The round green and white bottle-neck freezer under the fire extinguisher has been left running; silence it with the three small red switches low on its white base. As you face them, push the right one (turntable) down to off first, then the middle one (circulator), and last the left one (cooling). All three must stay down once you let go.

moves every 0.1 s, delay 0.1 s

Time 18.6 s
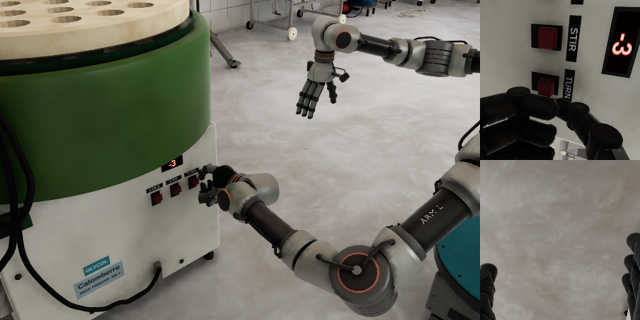C530 R563637567503600499427501432126t500425645i523574647m500574647r477574647e648598566 L474656498440531574480405523000t500500645i523489609m500489608r477489608e552637382

L491501505
L490501507
L492501508
L494502508
L496502506
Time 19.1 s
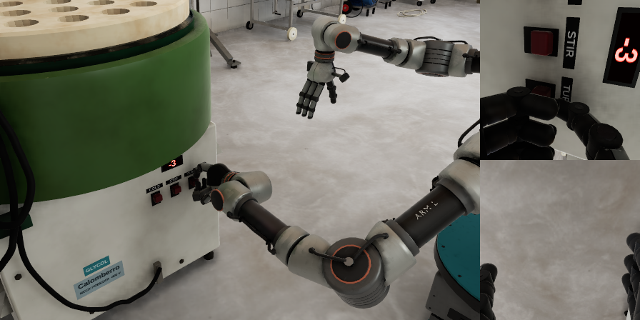C530 R563637567503600499427501432126t500425645i523574647m500574647r477574647e648598566 L470657501440531574480405523000t500500645i523489609m500489608r477489608e550637386

L498504503
L499504501
L499504500
L500505500
L500505500
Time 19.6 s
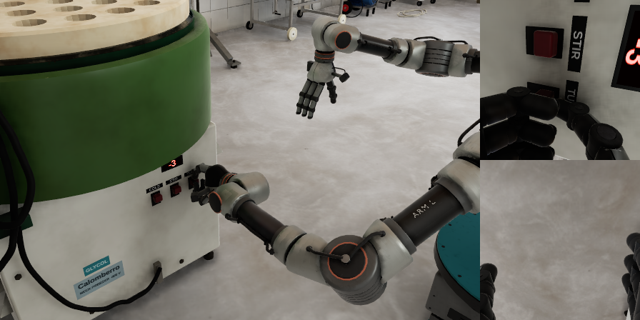C530 R563637566503600499427501432126t500425645i523574647m500574647r477574647e648598566 L469659502440531574480405523000t500500645i523489609m500489608r477489608e550637389

L501506500
L501506499
L500506499
L499504500t500498499
L500503501
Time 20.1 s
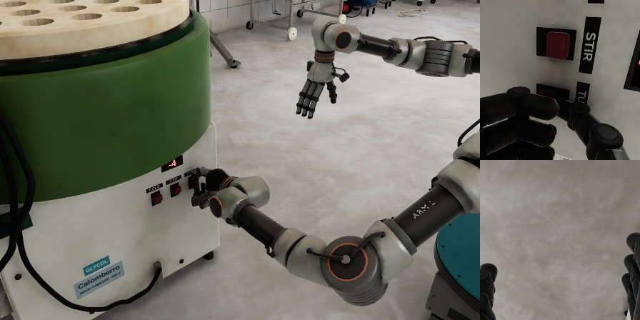C530 R563637567503600499426501432126t500425645i523574647m500574647r477574647e648598566 L469662502440531574480405523000t500501646i523489609m500489608r477489608e550638389

L500502500e499498500
Le498497499
hold
hold
L500495499
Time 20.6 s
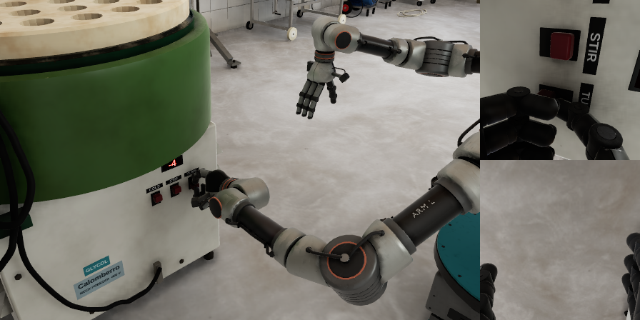C530 R563637567503600499426501432126t500425645i523574647m500574647r477574647e648598566 L469663502440531574480405523000t500500645i523489609m500489608r477489608e550637389

L500491497
L498489495
L494489493t500501500
L490490491
L487491489
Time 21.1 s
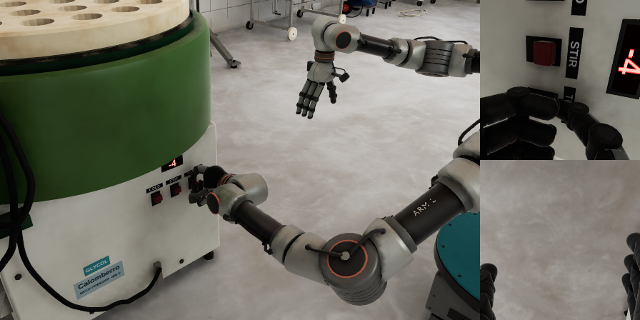C530 R563637566503600499427501432126t500425645i523574647m500574647r477574647e648598566 L468658500440531574480405523000t500500645i523489609m500489608r477489608e549634387

L486494489
L487497490
L489500493501501499500t500499500
L488503493501500499500
L488504493500499500500e499500503
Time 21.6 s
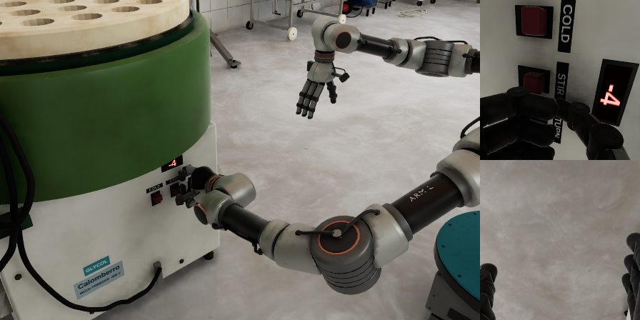C530 R563637567503600499426501432126t500425645i523574647m500574647r477574647e648598566 L460656495440531574479405523000t500500645i523489609m500489608r477489608e543624384

L493505496
L496504498
hold
hold
hold
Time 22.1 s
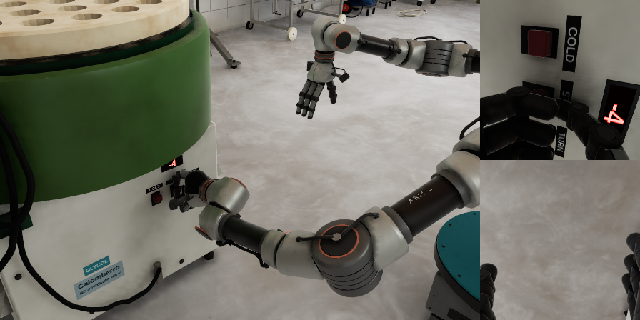C530 R563637566503600499427501432126t500425645i523574647m500574647r477574647e648597566 L458657493440531574479405523000t500500645i523489609m500489608r477489608e544627386

L501502500
L501504500
L500505500
L500505500
L500506500
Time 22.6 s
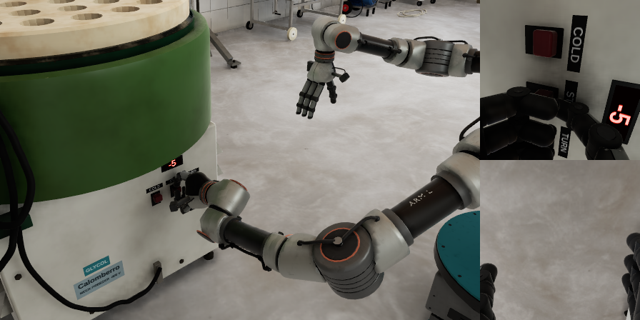C530 R563637567503600499427501432126t500425645i523574647m500574647r477574647e648597566 L458659493440531574479405523000t500500645i523489609m500489608r477489608e545629386

L500506499
L500507499
L499506499
L499504499
L501504500
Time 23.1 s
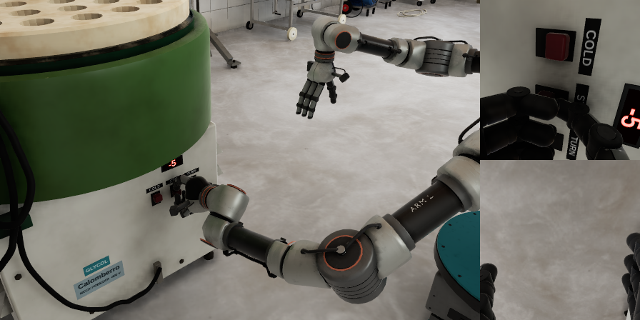C530 R563637567503600499427501432126t500425645i523574647m500574647r477574647e648597566 L458662493440531574479405523000t500500645i523489609m500489608r477489608e548633387

hold
hold
L500496499
L500492498
L498490495
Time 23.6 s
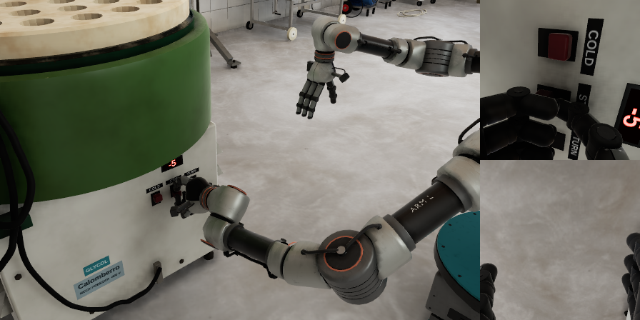C530 R563637567503600499427501432126t500425645i523574647m500574647r477574647e648597566 L458661492440531574479405523000t500500645i523489609m500489608r477489608e548634387

L495490492
L491490490
L488492489
L486495489
L485497489
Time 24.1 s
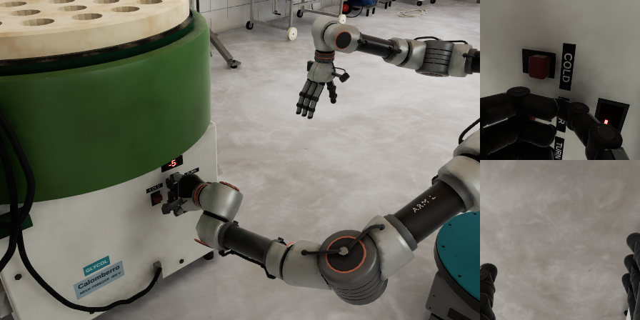C530 R563637567503600499427501432126t500425645i523574647m500574647r477574647e648597566 L452656487440531574479405523000t500500645i523489609m500489608r477489608e548633386

L486500490
L488502492
L491504494
L494505496
hold
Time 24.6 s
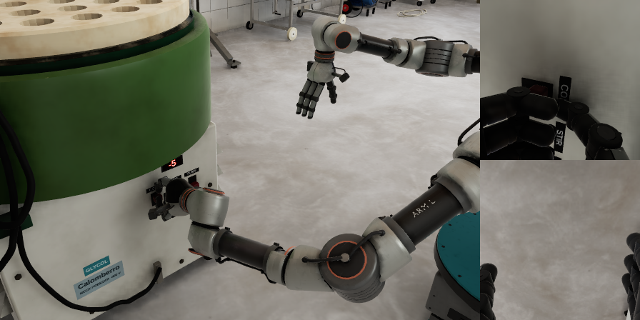C530 R563637567503600499427501432126t500425645i523574647m500574647r477574647e648597566 L446657483440531574479405523000t500500645i523489609m500489608r477489608e549637390

L499501500
hold
hold
L500502500
L500504501
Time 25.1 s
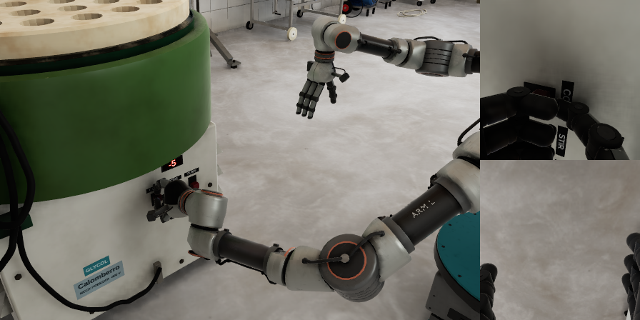C530 R563637566503600499427501432126t500425645i523574647m500574647r477574647e648597566 L446658483440531574479405523000t500500645i523489609m500489608r477489608e549638390

L500505501
L500505501
L501505500
L501506500
L500506500
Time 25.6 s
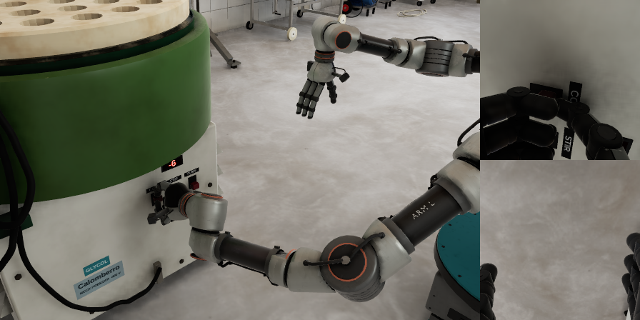C530 R563637566503600499427501432126t500425645i523574647m500574647r477574647e648597566 L446660483440531574479405523000t500501646i523489609m500489608r477489608e550639392

L500505499
L500504499
L500504500
L500503500
hold
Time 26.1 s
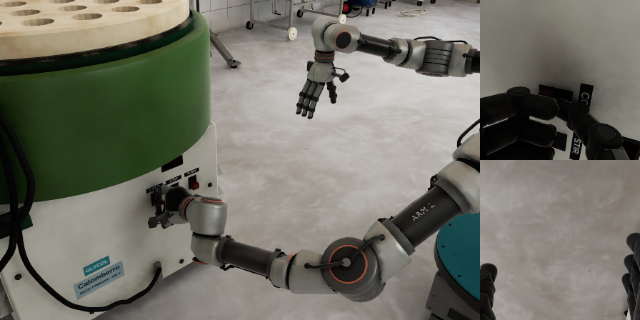C530 R563637567503600499427501432126t500425645i523574647m500574647r477574647e648597566 L446663483440531574479405523000t500500645i523489609m500489608r477489608e551641393

hold
L501497500
L503493498
L505491494
L508490490
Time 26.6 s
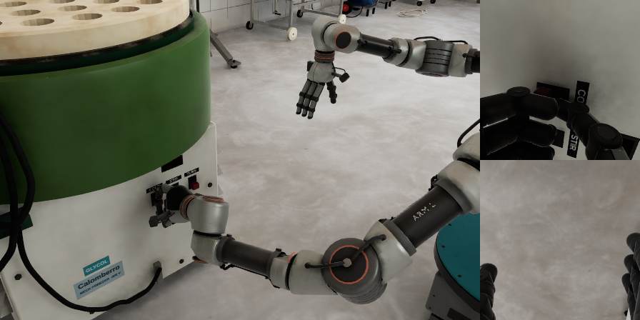C530 R563637567503600499427501432126t500425645i523574647m500574647r477574647e648597566 L448660481440531574479405523000t500500645i523489609m500489608r477489608e551639389

L514492486
L519493482
L523494476
L525494472
L524494471
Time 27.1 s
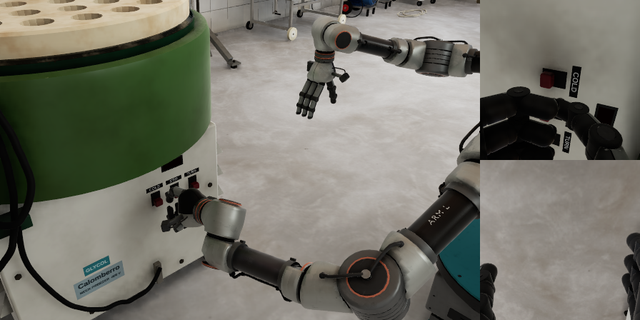C530 R563637566503600499427501432126t500425645i523574647m500574647r477574647e648598566 L457657471440531573479405523000t500500645i523489609m500489608r477489608e554634375

L523494471
L522496471
L521497472500500501500
L520498475
L518498479
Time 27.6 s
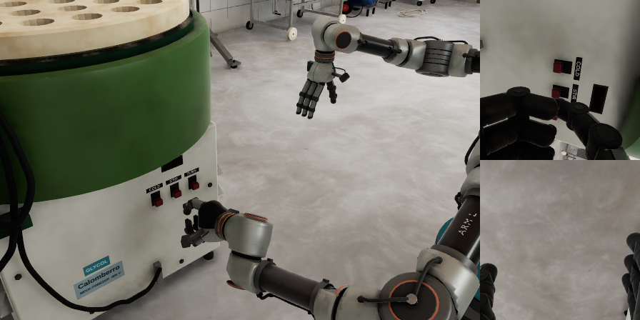C530 R563637567503600499427501432126t500425645i523574647m500574647r477574647e648598566 L470654456440531573479405523000t500500645i523489609m500489608r477489608e565629357

L513499484
L508498489
hold
L501500499
hold
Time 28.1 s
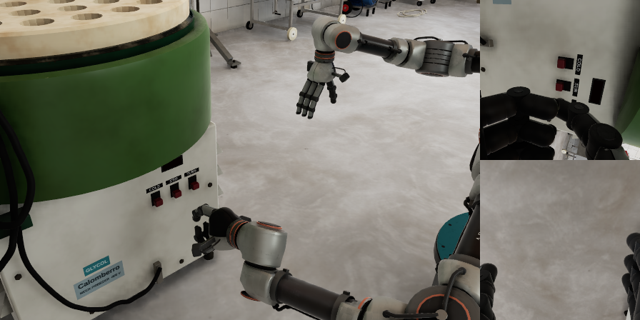C530 R563637567503600499426501432126t500425645i523574647m500574647r477574647e648597566 L475653449440531574479405523000t500500645i523489609m500489608r477489608e573629351

hold
Lt500501500m500500501r500500501
Lt500511504i500496511m500497512r500497512
Lt500535508i500480531m500480531r500480531
Lt500558505i500454537m500454537r500454537
Lt500557499i500445525m500445525r500445525
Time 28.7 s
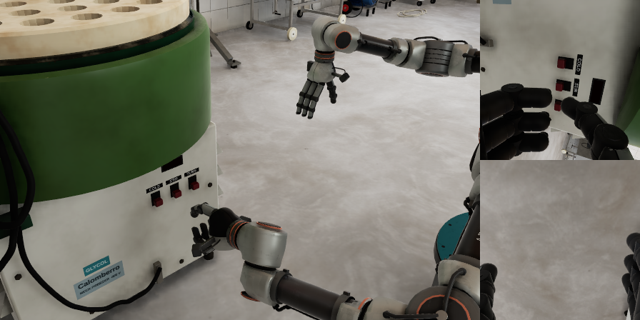C530 R563637566503600499427501432126t500425645i523574647m500574647r477574647e648597566 L475653449440531574480405523022t500518651i523478631m500478631r477478631e573629351

Lt500548492i500461508m500461508r500461508
hold
Li500491498m500492498r500492498
Li500494499
hold
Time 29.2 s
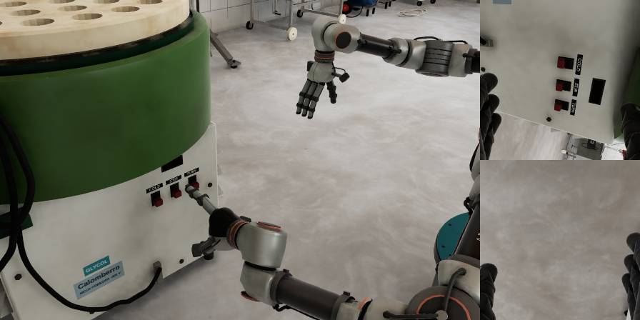C530 R563637566503600499427501432126t500425645i523574647m500574647r477574647e648597566 L475654449440531574480405523126t500574646i523429647m500428647r477428647e573629351

hold
Lr500499500
hold
hold
hold
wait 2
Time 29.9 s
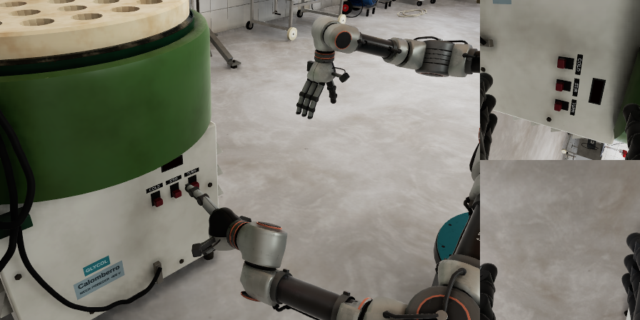C530 R563637566503600499427501432126t500425645i523574647m500574647r477574647e648597566 L475654449440531574480405523126t500576645i523426647m500426646r477426646e573629351

hold
hold
hold
hold
